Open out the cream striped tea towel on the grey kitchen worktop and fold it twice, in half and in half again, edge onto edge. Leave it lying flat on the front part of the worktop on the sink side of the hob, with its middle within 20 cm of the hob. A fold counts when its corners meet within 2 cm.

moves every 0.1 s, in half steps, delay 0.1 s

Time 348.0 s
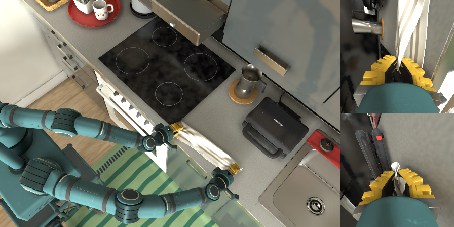C564 R581825338569538562472592474000e471774292 L520825388576538553469593479000e410765368

hold
hold
hold
hold
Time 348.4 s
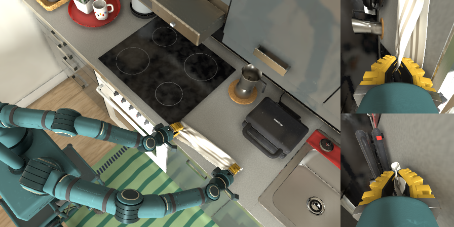C564 R581825338569538562472592474000e471774292 L520825388576538553469593479000e410765368

hold
hold
hold
hold
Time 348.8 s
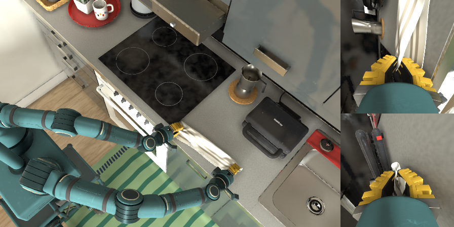C564 R581825338569538562472592474000e471774292 L520825388576538553469593479000e410765368

hold
hold
hold
hold
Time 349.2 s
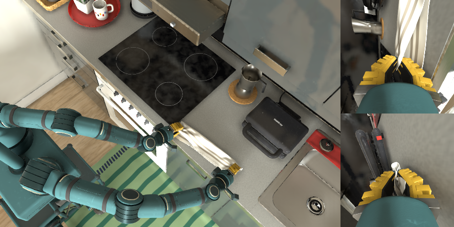C564 R581825338569538562472592474000e471774292 L520825388576538553469593479000e410765368

hold
hold
hold
hold
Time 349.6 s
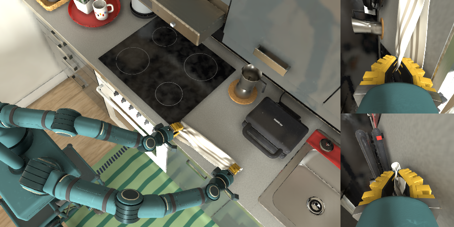C564 R581825338569538562472592474000e471774292 L520825388576538553469593479000e410765368

R500500500500500500517
hold
hold
hold
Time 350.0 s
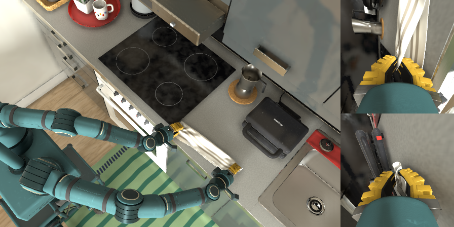C564 R581825338569538562472592474015e471774292 L520825388576538553469593479000e410765368

hold
hold
hold
hold
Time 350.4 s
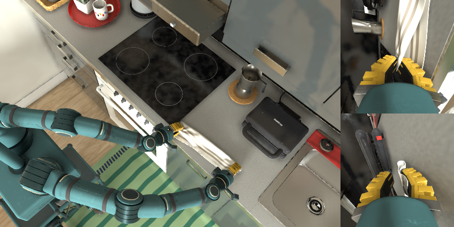C564 R581825338569538562472592474019e471774292 L520825388576538553469593479000e410765368

hold
hold
hold
hold
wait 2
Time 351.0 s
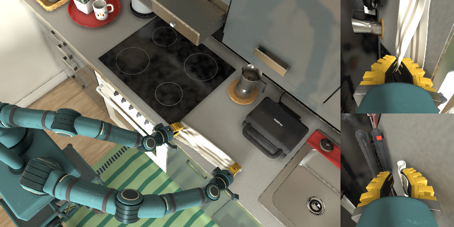C564 R581825338569538562472592474019e471774292 L520825388576538553469593479000e410765368

hold
hold
hold
hold
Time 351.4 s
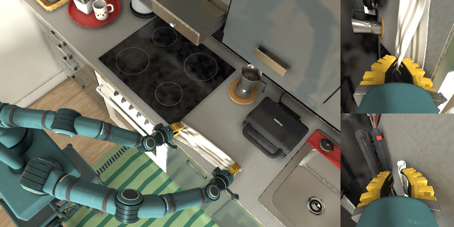C564 R581825338569538562472592474019e471774292 L520825388576538553469593479000e410765368

hold
hold
hold
hold
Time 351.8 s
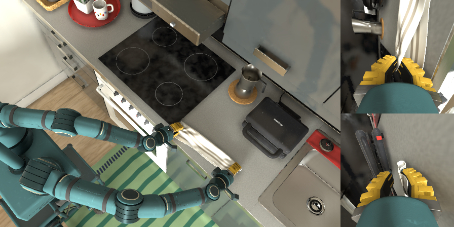C564 R581825338569538562472592474019e471774292 L520825388576538553469593479000e410765368

hold
hold
hold
hold
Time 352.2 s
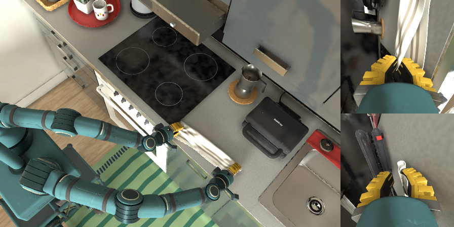C564 R581825338569538562472592474019e471774292 L520825388576538553469593479000e410765368

hold
hold
hold
hold
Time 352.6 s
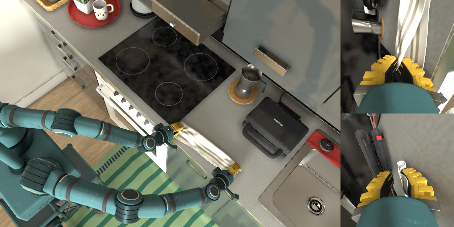C564 R581825338569538562472592474019e471774292 L520825388576538553469593479000e410765368

hold
hold
hold
hold
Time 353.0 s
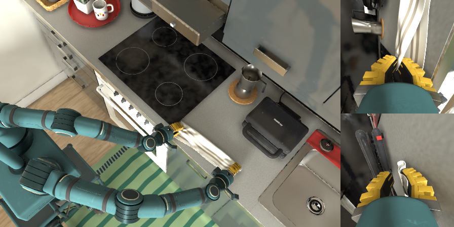C564 R581825338569538562472592474019e471774292 L520825388576538553469593479000e410765368

hold
hold
hold
hold
hold
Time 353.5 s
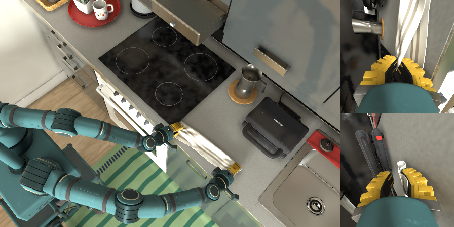C564 R581825338569538562472592474019e471774292 L520825388576538553469593479000e410765368

hold
hold
hold
hold
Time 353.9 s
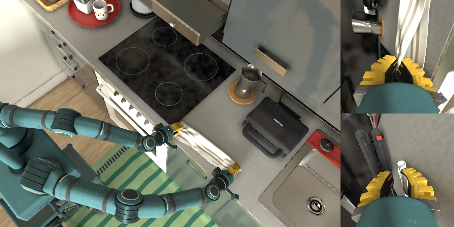C564 R581825338569538562472592474019e471774292 L520825388576538553469593479000e410765368

hold
hold
hold
hold
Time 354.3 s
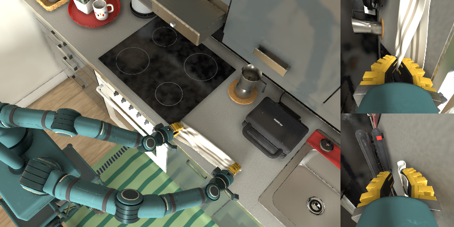C564 R581825338569538562472592474019e471774292 L520825388576538553469593479000e410765368

hold
hold
hold
hold
hold
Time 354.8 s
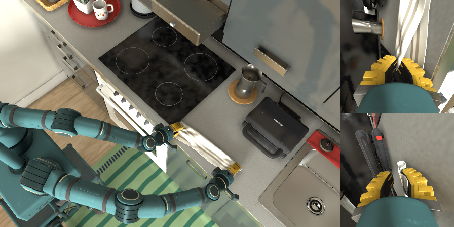C564 R581825338569538562472592474019e471774292 L520825388576538553469593479000e410765368

hold
hold
hold
hold
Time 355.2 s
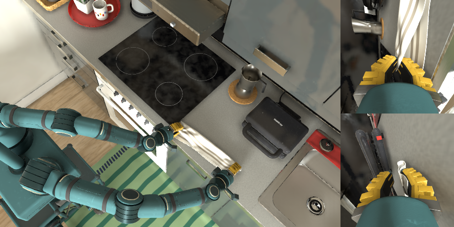C564 R581825338569538562472592474019e471774292 L520825388576538553469593479000e410765368

hold
hold
hold
hold
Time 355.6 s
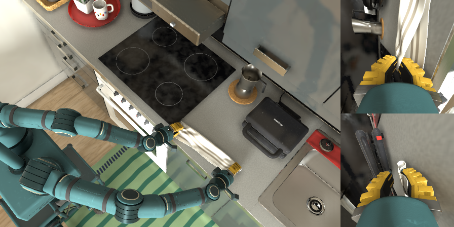C564 R581825338569538562472592474019e471774292 L520825388576538553469593479000e410765368

hold
hold
hold
hold
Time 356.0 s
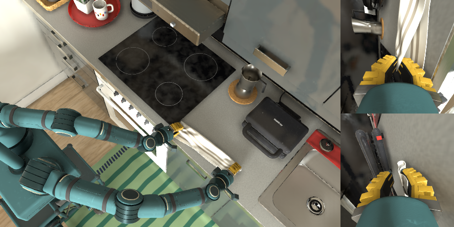C564 R581825338569538562472592474019e471774292 L520825388576538553469593479000e410765368

hold
hold
hold
hold
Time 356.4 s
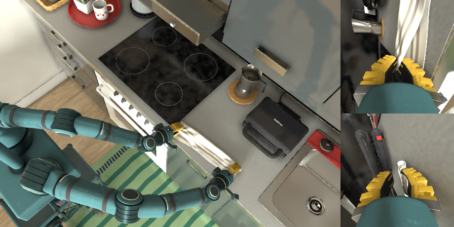C564 R581825338569538562472592474019e471774292 L520825388576538553469593479000e410765368

hold
hold
hold
hold
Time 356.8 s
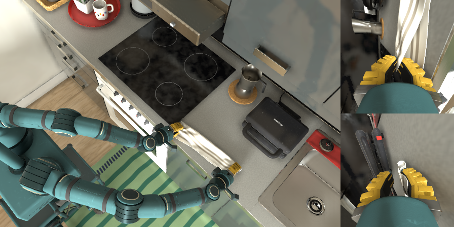C564 R581825338569538562472592474019e471774292 L520825388576538553469593479000e410765368

hold
hold
hold
hold
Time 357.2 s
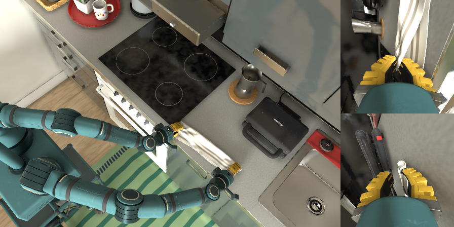C564 R581825338569538562472592474019e471774292 L520825388576538553469593479000e410765368

hold
hold
hold
hold
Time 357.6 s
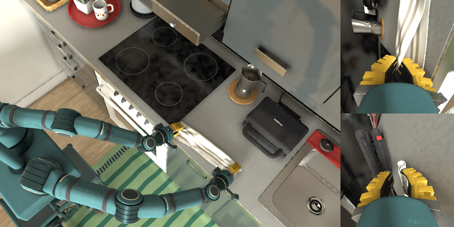C564 R581825338569538562472592474019e471774292 L520825388576538553469593479000e410765368

hold
hold
hold
hold
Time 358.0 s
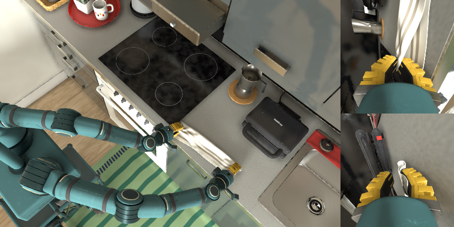C564 R581825338569538562472592474019e471774292 L520825388576538553469593479000e410765368

hold
hold
hold
hold
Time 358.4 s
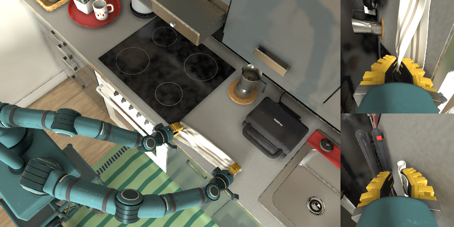C564 R581825338569538562472592474019e471774292 L520825388576538553469593479000e410765368

hold
hold
hold
hold
hold
